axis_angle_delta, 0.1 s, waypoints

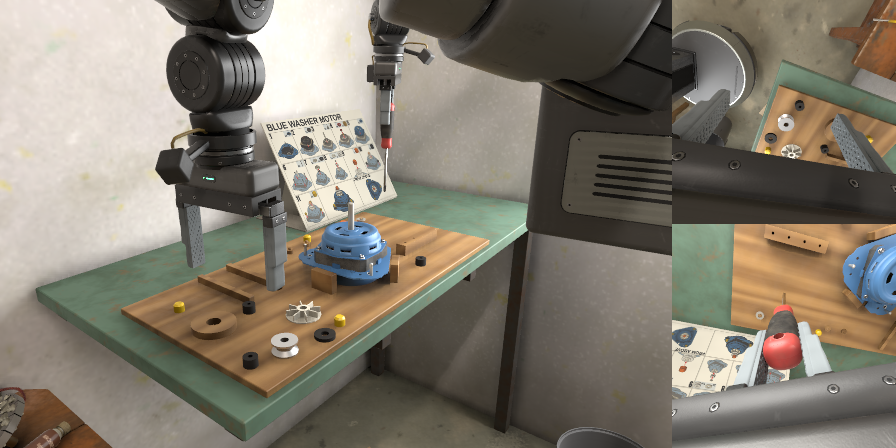R 563 -376 294, 2 1 -100, -33 94 0, 31. L 420 271 205, 0 0 -100, 100 1 0, 110. Base. Camera 39 647 430, 51 -80 -32, -84 -54 -1

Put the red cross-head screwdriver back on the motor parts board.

right position: 0.0 -5.7 0.0; rotation: -0.01 0.01 -1.00 12.0; gripper: 0.0
left position: 0.0 0.0 0.0; rotation: -0.94 -0.31 -0.12 0.7
base: 0.0 0.0 0.0
